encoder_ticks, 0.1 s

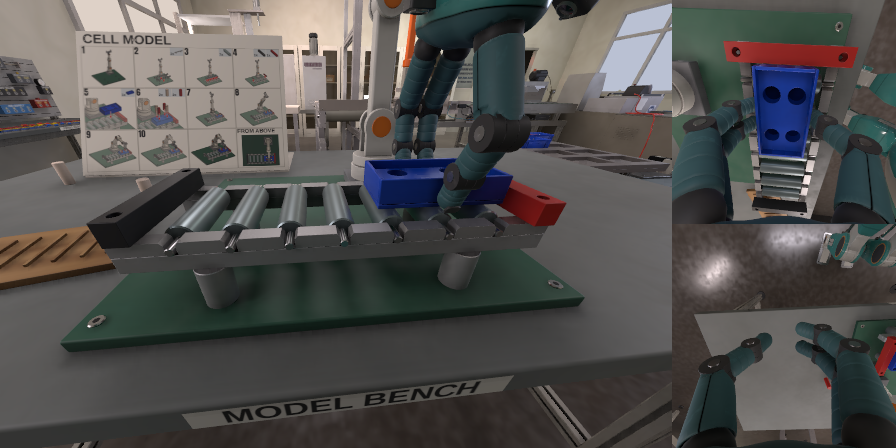R joints 95 129 -56 132 120 -89 -69, 301 -397 191, 0 0 -100, -16 99 0, 26, tips 0 -22 146, 12 21 147, -12 21 147. L joints 121 31 -80 108 -86 85 -68, 381 -66 80, 7 1 -100, -99 -15 -7, 52, tips 0 34 146, 12 -35 147, -12 -35 147. Torso joints 399. Base. Head 3 30. Camera 188 5 138, 87 5 -50, 6 -100 0
3125,3518,1408,3549,3410,1034,1267,26,0,-22,146,12,21,147,-12,21,147,3427,2395,1143,3273,1065,3020,1274,52,0,34,146,12,-35,147,-12,-35,147,399,0,0,2048,2087,2388

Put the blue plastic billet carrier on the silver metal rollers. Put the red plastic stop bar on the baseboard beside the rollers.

3125,3518,1408,3549,3410,1034,1267,25,0,-22,146,12,20,147,-12,20,147,3428,2396,1144,3273,1066,3021,1273,55,0,37,146,12,-37,147,-12,-36,147,399,0,0,2048,2086,2387
